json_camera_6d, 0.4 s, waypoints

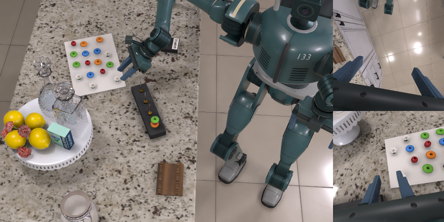R -164 -142 1848, -68 57 45, -30 -79 54, 35. L 406 64 1379, 0 56 83, 84 45 -30, 110. Base. Camera 1526, 0 -56 -83
{"right": {"position": [-0.164, -0.142, 1.848], "rotation": [-0.666, -0.237, -0.708, -0.296, -0.786, 0.542], "gripper": 0.035}, "left": {"position": [0.406, 0.064, 1.379], "rotation": [0.544, -0.691, 0.475, 0.839, 0.451, -0.304], "gripper": 0.110}, "base": [0.000, 0.000, 0.000]}

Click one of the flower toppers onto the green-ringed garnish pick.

{"right": {"position": [-0.188, -0.149, 1.880], "rotation": [-0.648, -0.284, -0.707, -0.242, -0.803, 0.544], "gripper": 0.035}, "left": {"position": [0.406, 0.064, 1.379], "rotation": [0.545, -0.691, 0.475, 0.839, 0.451, -0.305], "gripper": 0.110}, "base": [0.000, 0.000, 0.000]}
